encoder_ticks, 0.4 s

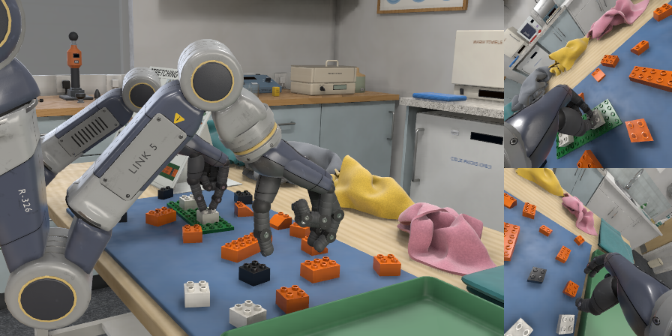R joints -14 20 35 124 -3 -104 -16, 430 -279 98, 0 0 -100, 99 -14 0, 52, tips 15 13 124, 24 80 125, 6 80 125, -10 40 66, -21 39 60. L joints -7 21 -17 106 -7 -91 19, 486 72 50, 0 0 -100, -100 7 0, 0, tips 15 -37 125, 16 -56 126, 7 -43 75, -10 -40 66, -22 -39 60. Torso joints 534. Base. Camera 44 -829 338, 50 84 -22, 86 -51 2
1883,2275,2443,3454,2019,870,1867,52,15,13,124,24,80,125,6,80,125,-10,40,66,-21,39,60,1967,2282,1852,3254,1970,1016,2262,0,15,-37,125,16,-56,126,7,-43,75,-10,-40,66,-22,-39,60,534,0,0,2048

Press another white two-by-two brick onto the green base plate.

1883,2277,2442,3451,2017,870,1867,52,15,13,124,24,80,125,6,79,125,-10,40,66,-21,39,60,1969,2272,1852,3245,1970,1032,2262,0,15,-38,124,16,-56,126,6,-43,74,-11,-40,66,-21,-40,60,533,0,0,2048
